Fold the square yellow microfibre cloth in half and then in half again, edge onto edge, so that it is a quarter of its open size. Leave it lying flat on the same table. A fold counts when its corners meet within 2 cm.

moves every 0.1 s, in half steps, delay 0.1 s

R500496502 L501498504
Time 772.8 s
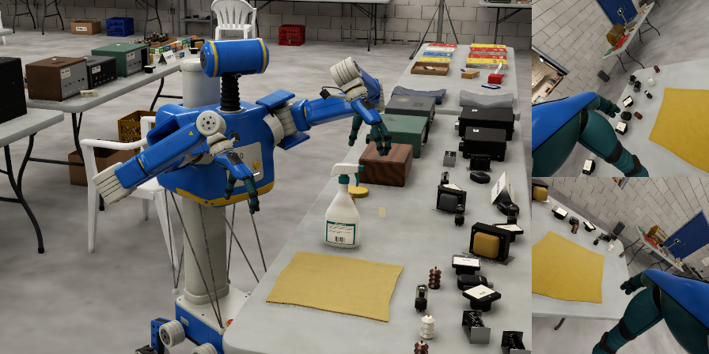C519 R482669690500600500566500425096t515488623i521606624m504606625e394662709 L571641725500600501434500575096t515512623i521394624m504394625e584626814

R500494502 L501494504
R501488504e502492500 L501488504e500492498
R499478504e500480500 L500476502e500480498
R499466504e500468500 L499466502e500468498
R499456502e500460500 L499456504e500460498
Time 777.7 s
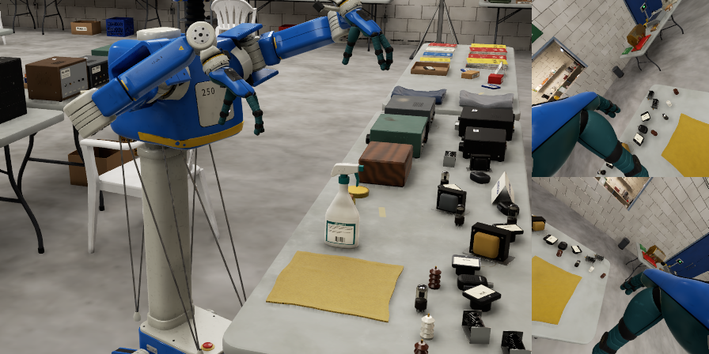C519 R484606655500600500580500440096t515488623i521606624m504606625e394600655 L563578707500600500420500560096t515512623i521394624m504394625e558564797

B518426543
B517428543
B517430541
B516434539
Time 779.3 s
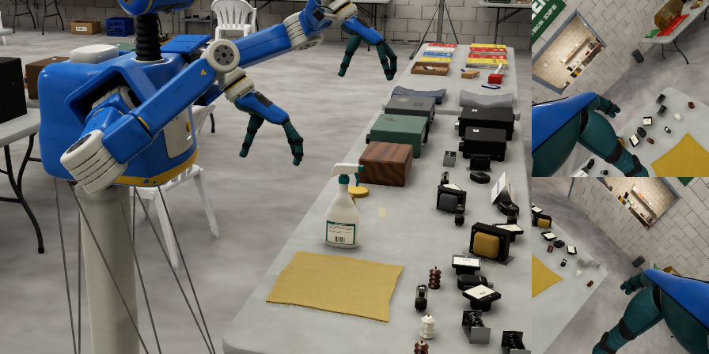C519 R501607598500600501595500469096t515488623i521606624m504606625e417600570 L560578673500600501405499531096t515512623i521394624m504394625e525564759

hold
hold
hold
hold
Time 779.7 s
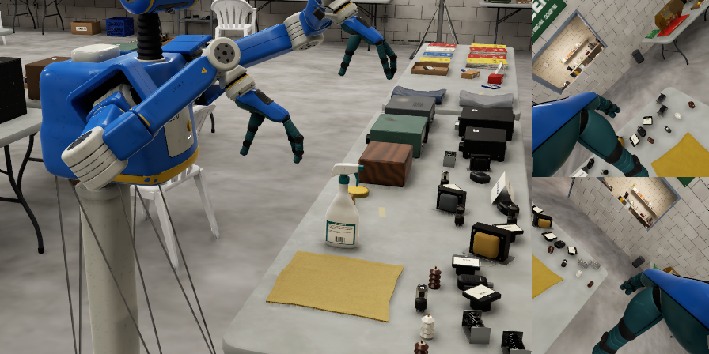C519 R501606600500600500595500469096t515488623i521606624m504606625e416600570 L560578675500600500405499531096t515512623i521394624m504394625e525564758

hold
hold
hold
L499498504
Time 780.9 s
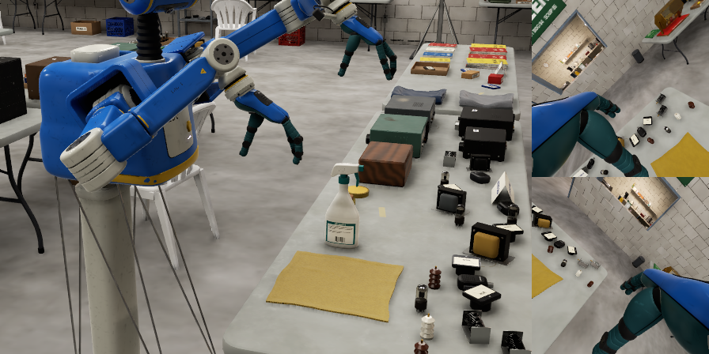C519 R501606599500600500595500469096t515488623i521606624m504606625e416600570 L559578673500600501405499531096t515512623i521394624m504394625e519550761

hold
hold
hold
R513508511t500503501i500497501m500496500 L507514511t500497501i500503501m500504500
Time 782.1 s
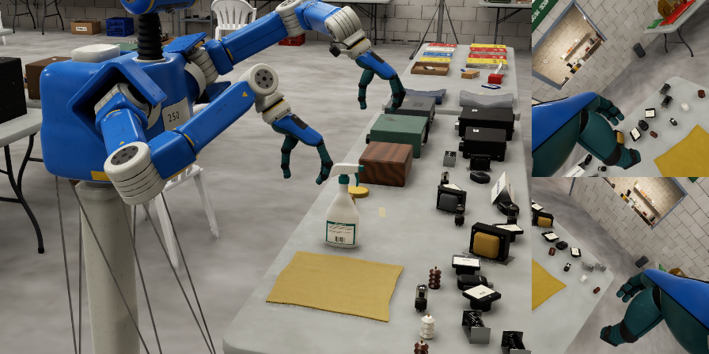C519 R522623611498600501595502469055t515512624i521582626m504582625e436609574 L571603685499600502404499529055t515489625i521419626m504418625e520555771

R572570545t500503500i500494500m500495500 L536604541t500493500i500506500m500505500e516546515
R572574545500500500500t500502500i500496500m500497500 L538604538502496500500t500498500i500504500m500503500
R572576543t500499500i500499500 L535606537t500501500m500501500
R570578543t500504499i500496499m500497499 L533606535502496500500t500496499i500504499m500503499
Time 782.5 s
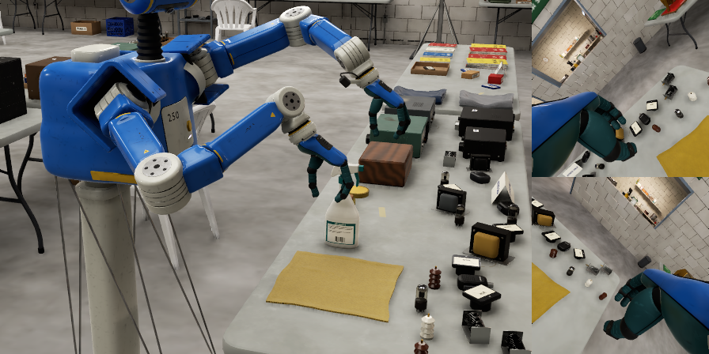C519 R536637619498600501595503468038t515519625i521572626m504572625e448616581 L579623692499600504404498528037t515479625i521428626m504427625e523564774

R567580542500500500500t500503500i500499500m500499500 L530608532t500499500i500501500m500501500
R563580541t500505499i500496499m500498499 L528606531502498500500t500498500i500499500e515550492
R562584539t500499500i500501500m500501500 L525610529504498499500e514548489
R560586535t500500501 L525608527
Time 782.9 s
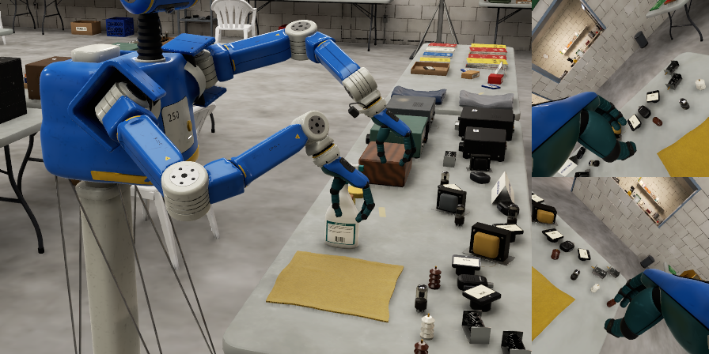C519 R549653627496600501595504468032t515522624i521570625m504570625e458624590 L585644698499600506403497526034t515478624i521430625m504429625e525574775

R557588534500500500500t500499501 L522610524502498500500
R552592531 L521612522502496501500
R548594530 L519612520
R545598526500500500500 L516612517502496500500e510566473
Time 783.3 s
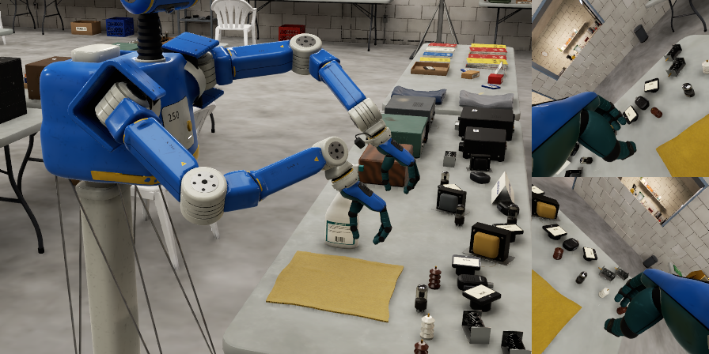C519 R561670633496600501595504469034t515522625i521571625m504571625e466630600 L590666703498600508403497524034t515478624i521429625m504429625e528585773

R541600525 L514612515
R536602522 L511614512504498499500
R531602517502500500500 L509614512e500576463
R524606515 L506614509502498500500e496580458
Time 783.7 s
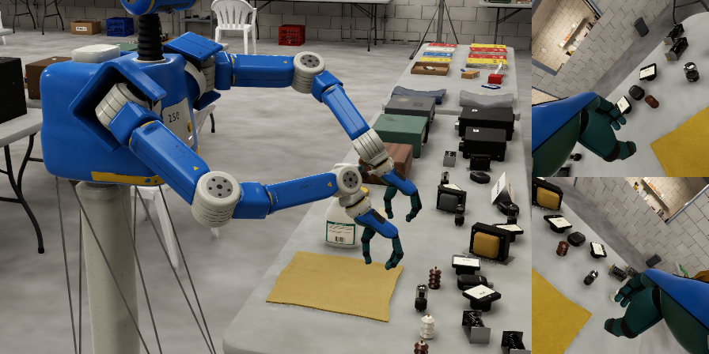C519 R569690638495600501595505469034t515522625i521571625m504571625e471636611 L593688706498600509403496522034t515477624i521429625m504429625e529598768

R517606512 L504610507501498498500e492580457
R510592508 L501596504e489574460
R505574503 L500578502e487562462
R500550502 L499554502
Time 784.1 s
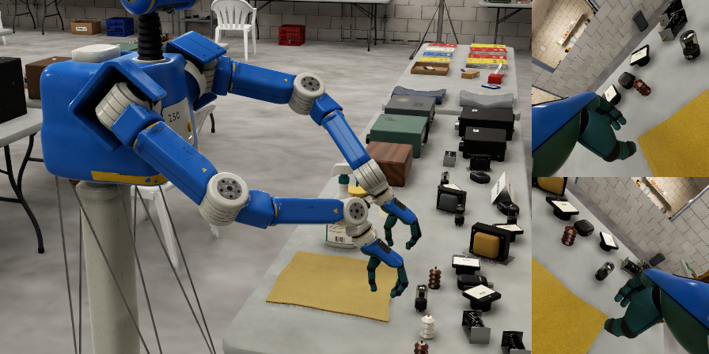C519 R573710641495600502595506469034t515522625i521571625m504571625e474641622 L595710707498599510402496521034t515477624i521429625m504429625e528612761

R498534500 L496534501
R498514499 L498514500
hold
hold
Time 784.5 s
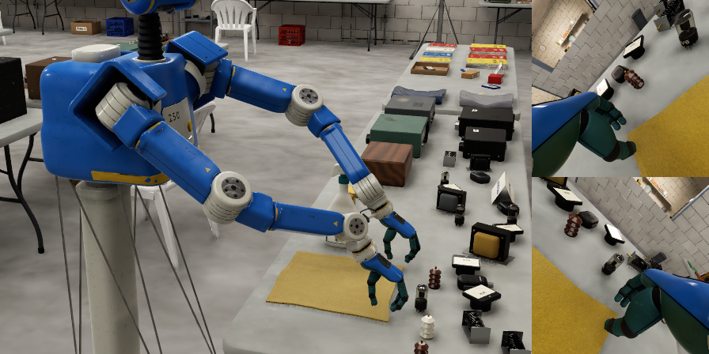C519 R574718641495600502595505469034t515522625i521571625m504571625e475642628 L595718708498599510402496521034t515477624i521429625m504429625e526619757

hold
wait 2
R496494499 L494492499
R494492499
hold
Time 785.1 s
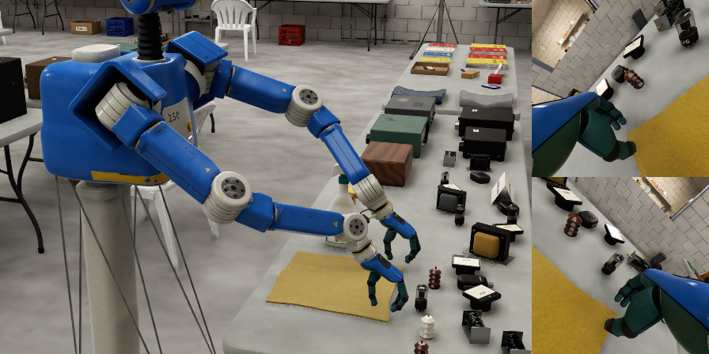C519 R574718641495600502595505469034t515522625i521571625m504571625e475642627 L595718707498599510402496521034t515477624i521429625m504429625e526619757

hold
hold
R498498500
R500508500 L498506500
R500522498 L500520498
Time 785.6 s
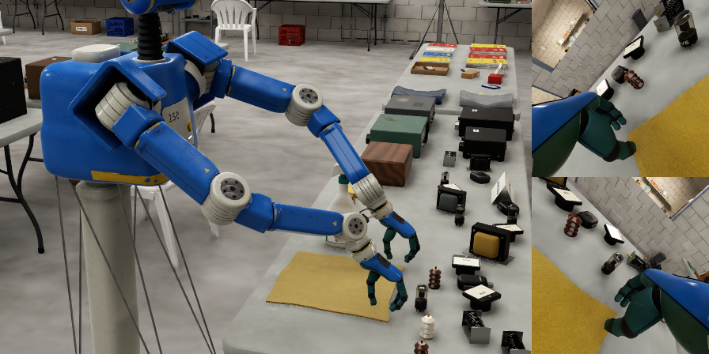C519 R574718641495600502595505469034t515522625i521571625m504571625e475642627 L595718707498599510402496521034t515477624i521429625m504429625e526618758

R500530498 L498530499
R498532499 L498532499
R498526499 L498526500
R496520499 L498518499500500500500
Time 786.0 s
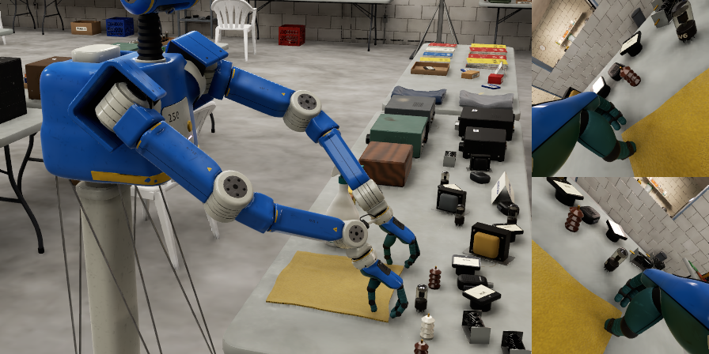C519 R574723640495600502595505469034t515522625i521571625m504571625e476642631 L595723707498599510402496521034t515477624i521429625m504429625e525623755

R496512499 L496512501
Rt500501499
R496508499
R498506499t500503500i500499501m500499501 L498508500t500498500i500502500m500502500
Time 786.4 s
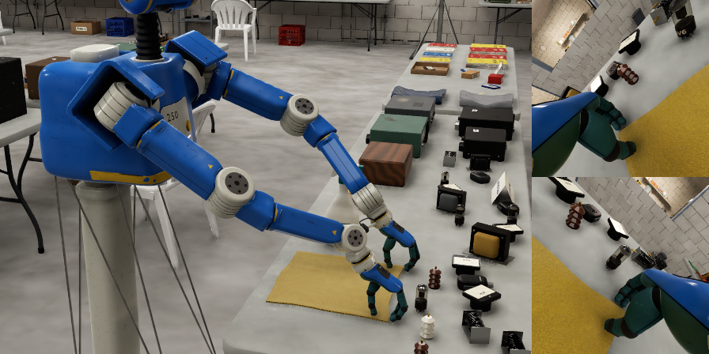C519 R574725640496600502595504469034t515522625i521571625m504571625e478642635 L595725707499599510402497521034t515477624i521428625m504429625e524625753

R492506500t500504500i500499500m500500501 L492506502t500497500m500501500
R486506501t501510498i500496499m500498499 L486506503t501490498i500506499m500503499
R481506505t501516496i500490498m500495498 L481506506t501485497i500510498m500505499
R479506505t502519495i500488497m500493498 L479506507t501481495i500513497m500507498
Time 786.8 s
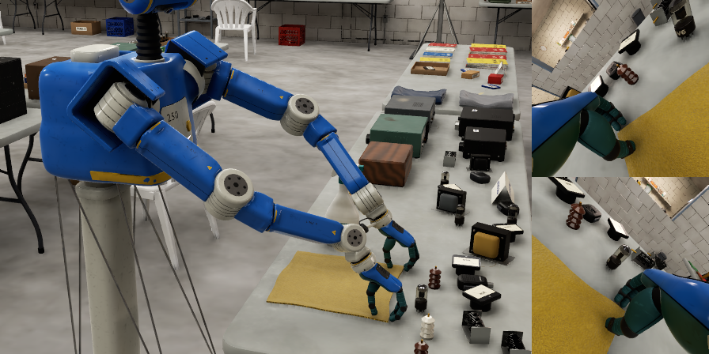C519 R574725641496600502595504469029t515526624i521569625m504570625e477643633 L595725707499599510402497521029t515474624i521430625m504430625e524625754

R479504505 L479504507t501486496i500510498
R479502505t501509498i500494499m500496500 L479502507t501490497i500507499m500505499
R479502505i500494499m500497500 L479502507i500506499m500504500
R478504503t500506499m500497500 L479502507t501494498m500504499
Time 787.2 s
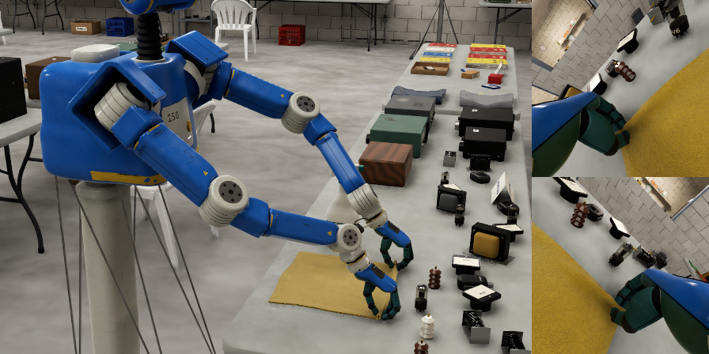C519 R570725642496600502595504469006t517541620i521562623m504564623e473645629 L591725708499599510402496521005t516458620i521440623m504437623e524624757

R482504502t500506498i499492498m500496499 L483504506t501493498i500507498m500504499
Rt500507498i499491497m500496499 Li499508498
Ri499490497 Lt500492498m500503500
R496506499m500497500 Li499509498m500503500
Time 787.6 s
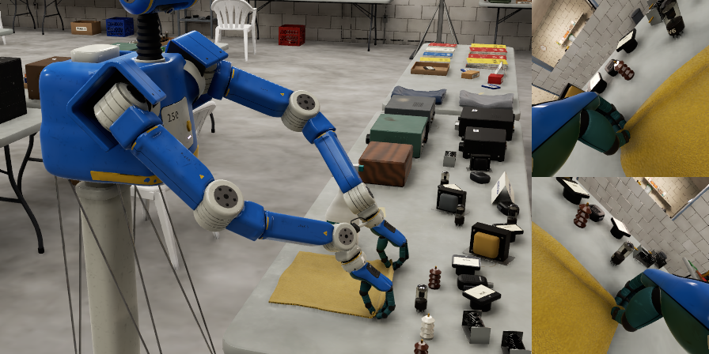C519 R568725642496600502595504469003t516543620i521561624m504560623e471647627 L589725709499599510402497521002t517458621i521441624m504441623e524623759

Rt501507498 Lt501491497i500509497m500504499
Ri500490497m500497499 Lt501490497i500510497
Rt501508497m500497499 Lt501490496m500504499
Ri500489497m500496499
Lt501489496i499511497m500504499
R492502500499498502500t501509497 L493500504
R488486501499496502500 L489484505m500504498
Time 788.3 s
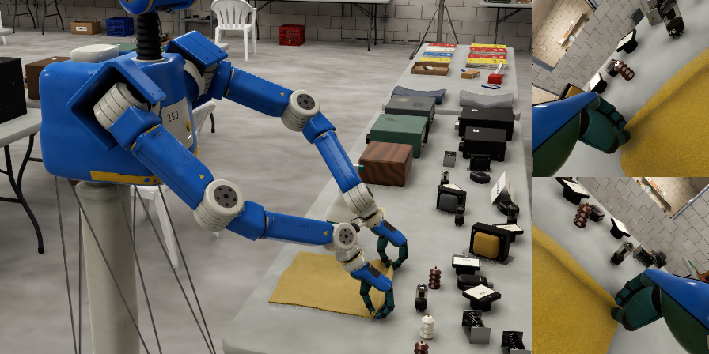C519 R568725642496600502595504469001t516543621i522560624m504558624e471647627 L589725709499599510402497521001t516458622i521441625m504443624e524623759

R481464505500494502500 L481464508500502502500t501488495i500512495m500505498
R471438509500490500500t500510496i499489496m500496499 L472436511498504500500
R456420514500486498500i499488496 L457418516496506499500t501487495
R439412520500482498500 L438412523496506499500i499511496e503430575
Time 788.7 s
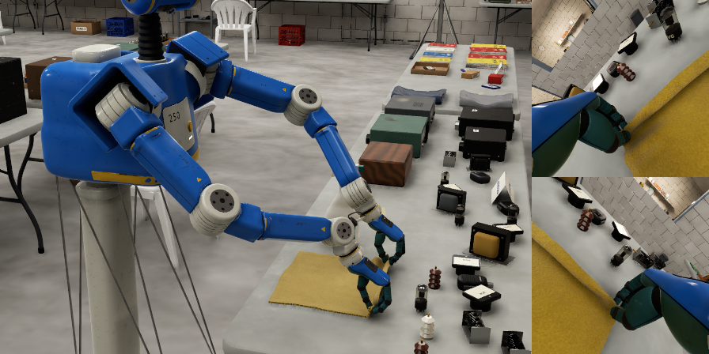C519 R566720643495600501596505472001t517543621i522560625m504558624e468647621 L587720710498599510403496522001t517458622i521442625m504444624e526618765

R422418526500480498500 L422416528496506501500
R410430529500480498500t500511496m501496498 L409430531496506501500
R399450534500480500500e443502441 L398450536494506501500
R394474537500480500500e442506452 L390476540494506501500
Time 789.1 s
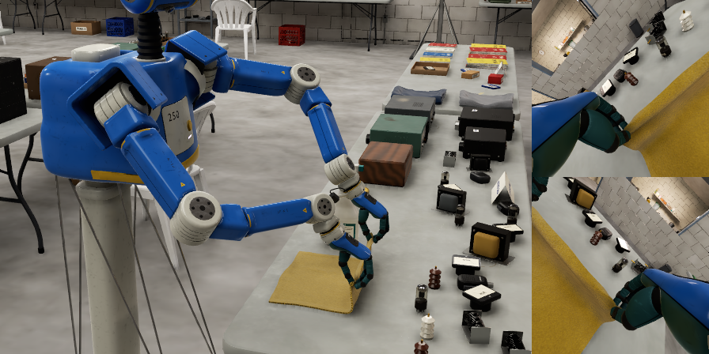C519 R552705648497600500599503484001t517543622i522559625m504557624e458647608 L573704715499600507404498526000t517458622i521442625m504444624e525606781

R390500540500480500500i499488496e438512463 L389500542496508501500
R392524538500480500500e433520475 L390524540496508501500
R398542536502480500500e434522482 L396544537496508501500
R405562532500480498500t500512495i499487495e436524490 L403562535496506501500
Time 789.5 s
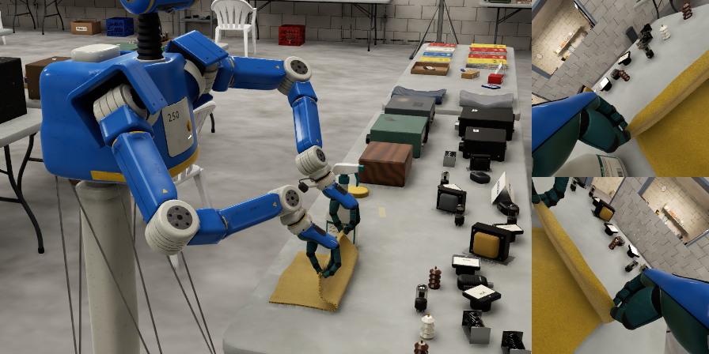C519 R533704655498600499600502497001t517543622i522560625m505557624e446649600 L553703722500600504405499531000t517458622i521442625m504444624e519605795

R415570530500482498500 L415572530496506501500
R434566524500488500500 L432568524496504501500
R451554518500494500500 L448558516e483544506
R467542510 L467542510e491530498
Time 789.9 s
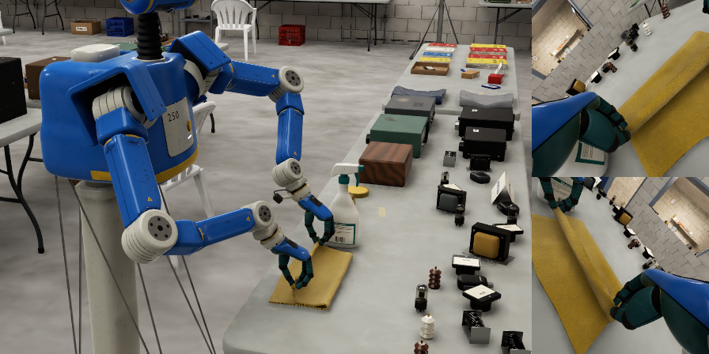C519 R516716661499600499600501509001t517543622i522559625m505557624e434654599 L537716728499600501406499535000t517458622i521442625m504444624e513614801

R481526506 L481526506
R490512502
L494502501
hold
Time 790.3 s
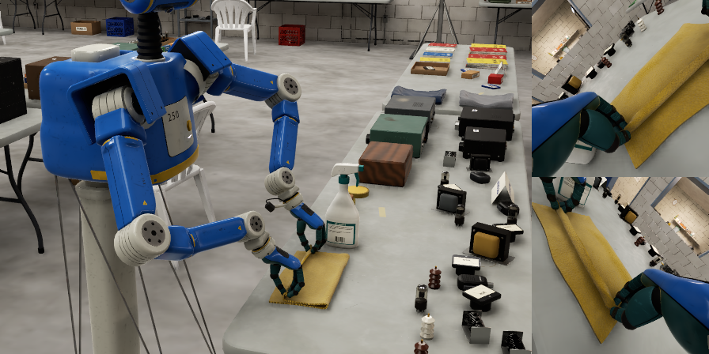C519 R512722662499600499600501509001t517543622i522559625m505557624e430657601 L532722730499600501406499535000t517458622i521442625m504444624e511618801

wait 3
L500498500
R500500498
L500500500
hold
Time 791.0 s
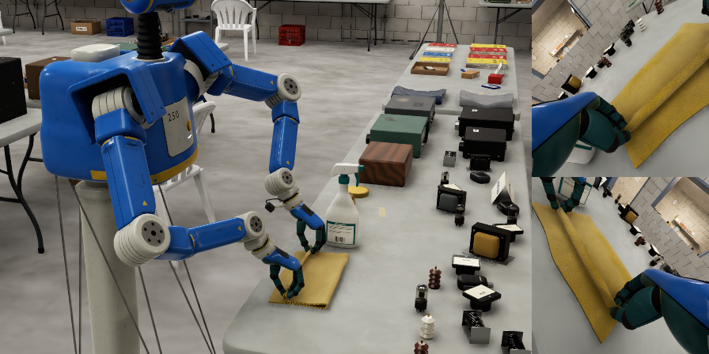C519 R512722662499600499600501509001t517543622i522559625m505557624e430657601 L532722730499600500406499535000t517458622i521442625m504444624e511618801

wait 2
Rt500511496i498488496 Lt500488496
Rt499504498i499493497m500499499 Lt500495498i500507498m501500500
Rt498493501i499500499m500504500 Lt499506501i500499500m501495501
Rt498488502i500504500m499507501 Lt498512502i500495500m500493501
Rt498487502i500504500 Lt498512502i500494500m500493501
Rt499491502i500504501 Lt499510501
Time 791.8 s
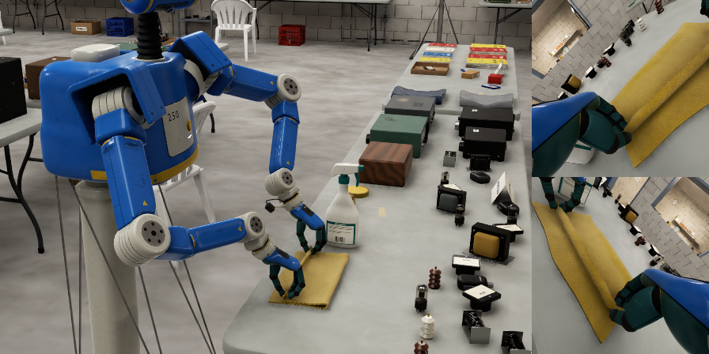C519 R512723662499600499600501509009t516537623i521561625m504561624e431657601 L532723730499600501406499535009t516463623i521440625m504440625e511619801

Rt500497501i500501501 Lt500503500i500498500m500499500
L498496499
R498494500502498500500t500493500i500508500m500508501 L498492499500502500500t500507500i500492500m500492500
R498488500502496500500t500490500i500510500m500510501 L497480497500506500500t500510500i500490500m500490500
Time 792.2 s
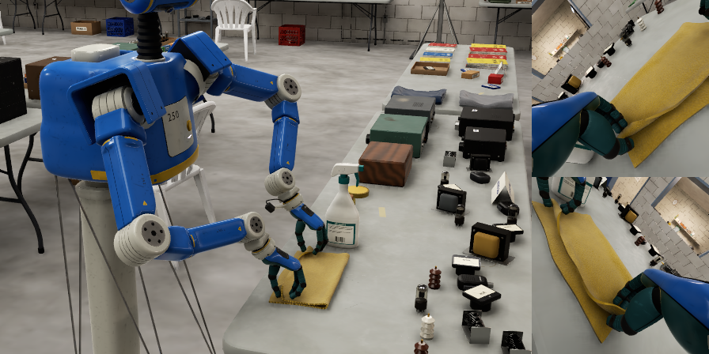C519 R512723662499600499600501509020t515529625i521564626m504564625e431657601 L532723730499600501406499535020t515471624i521436625m504436625e511618801

R500478500501490498500i500509499 L494464491502512500500
R500464498501480498500t500496500 L486446476502524500500
R501456498503472497500 L481438461502534501500
R507452494503466497500 L475442444502540501500e528456477
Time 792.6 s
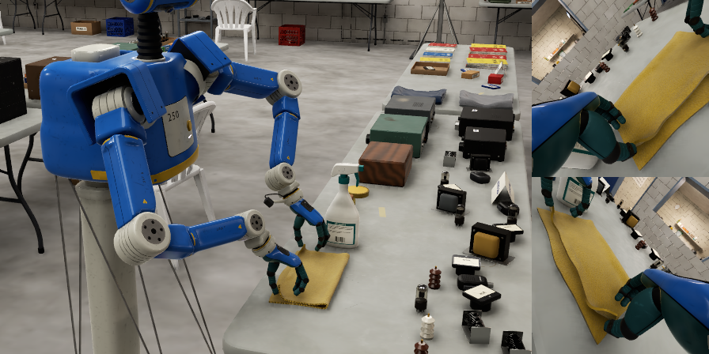C519 R512719662500600500599500516039t515520625i521574625m504574626e431654599 L531717728499600501409499542039t515480624i521426625m504426625e512614802

R513454493503466497500 L472452435502542501500
R520456489503466497500 L471464427504540501500
R524460488503466497500 L472472422504540501500
R530464487503466497500 L469480421502540501500
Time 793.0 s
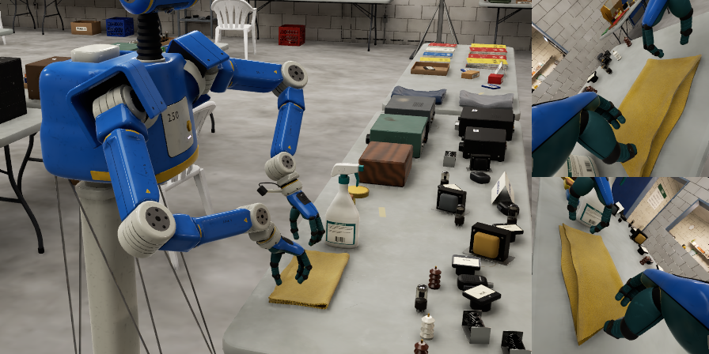C519 R515711661502600502593498537040t515519625i521574625m504574626e436645591 L527708717499600503424497564040t515481624i521426625m504426625e517608797

R532472486503466497500 L469486419502542501500e537484430
R537478483505466497500 L469490421503542503500
R539484483505466497500e556428487 L469494419502542501500
R541490480505466497500e563428496 L469500421502540501500
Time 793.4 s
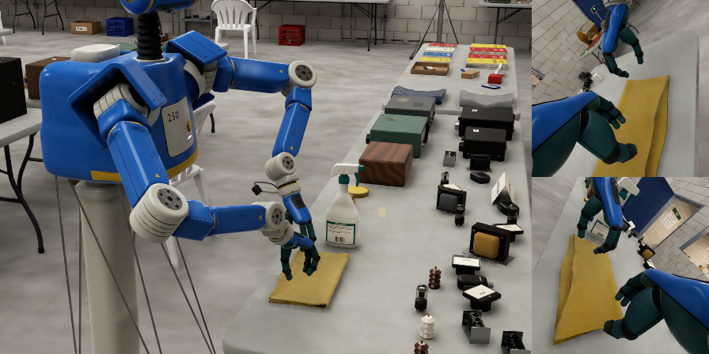C519 R521706659503600505582495557040t515519625i521574625m504574626e444633586 L521705701499600506444495583040t515481624i521426625m504426625e524605784

R541496482503466495500e563436506 L469504419502540501500
R541506480503468495500e557458515 L469506421502540501500
R539514483503468495500e540494523 L469510421502540501500
R534524486503468497500e519534528 L470516423502540501500
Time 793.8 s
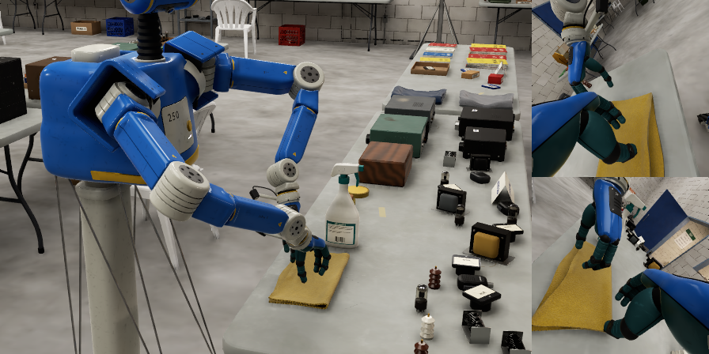C519 R529705655504600508567491574040t515519625i521574625m504574626e455621587 L516706686500600508468492594040t515481624i521426625m504426625e529603767

R527530492503466497500e506560536 L470522423502542501500
R513538495503464497500e503566538 L470528425502542501500
R505538497505464495500e505558540 L474532430502542501500
R496536501503466495500 L477532444502540501500
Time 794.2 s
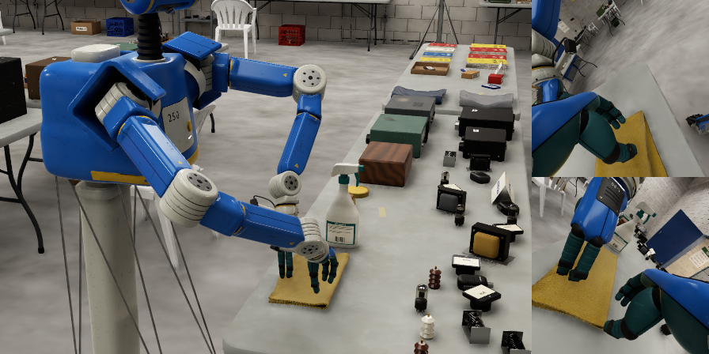C519 R535711653504599511550488586040t515519625i521574625m504574626e458629593 L510711671501600510495490599040t515481624i521426625m504426625e529602746

R495528503503470495500 L482528457502540501500
R493518504501480498500 L488522474502540501500
R495510503 L492512485502536501500
R495502503 L495504495502522500500
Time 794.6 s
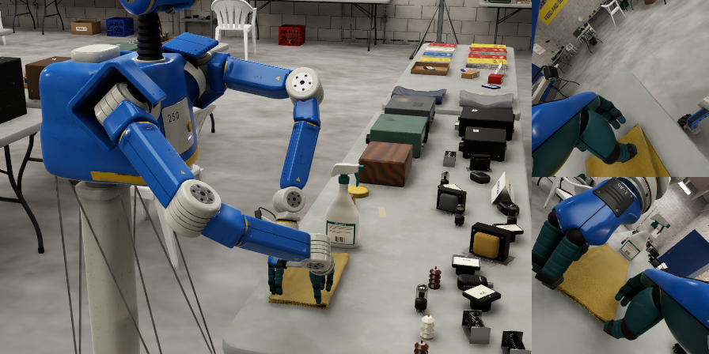C519 R535717653504599515532485594040t515519625i521574625m504574626e459637598 L507717662503599511521489597040t515481624i521426625m504426625e525599726

hold
L499498504
L501498504500500500500
hold
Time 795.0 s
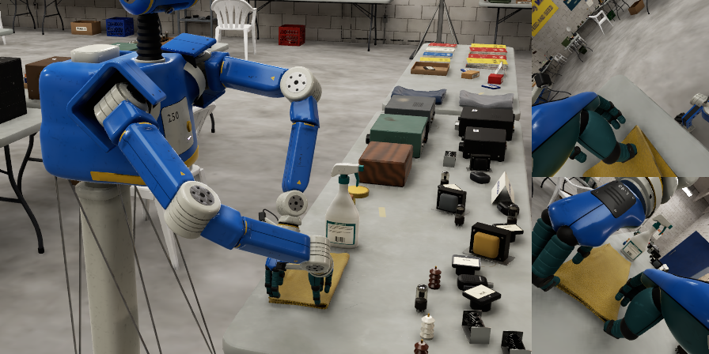C519 R534718653504599515531485594040t515519625i521574625m504574626e459637599 L506718661504599512531488594040t515481624i521426625m504426625e522597721

hold
R500496502500498498500
hold
R499496502
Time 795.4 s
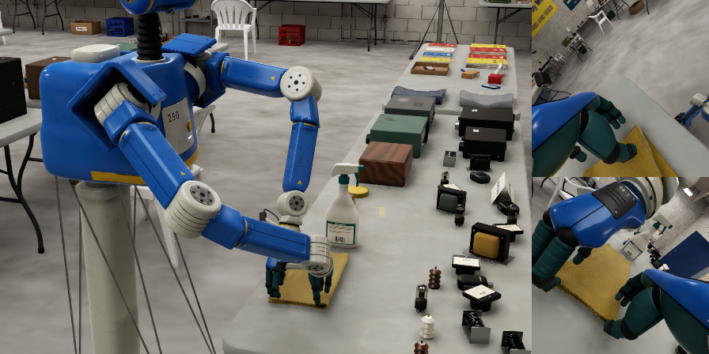C519 R534718653504599515531485594040t515519625i521574625m504574626e459637599 L507718661504599512531487594040t515481624i521426625m504426625e522597720

L497496505
hold
hold
hold
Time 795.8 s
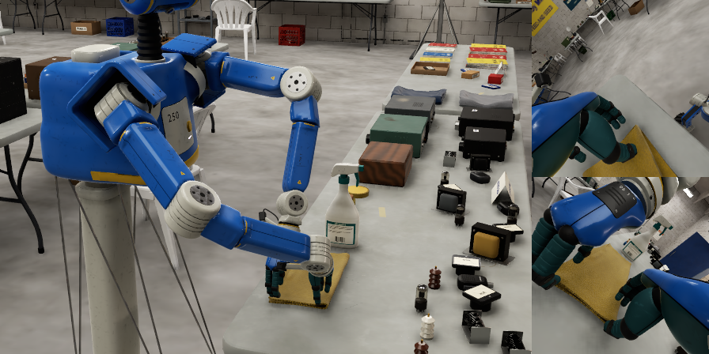C519 R534718653505599514530485594040t515519625i521574625m504574626e459637599 L506718661504599512531487594040t515481624i521426625m504426625e522597721

R499502504 L499502504
R500514510500498500500 L499514506500498500500
R501526514 L500526508500496500500
R500530516498496500500 L500532510500496500500
R499528515 L500530508500496500500
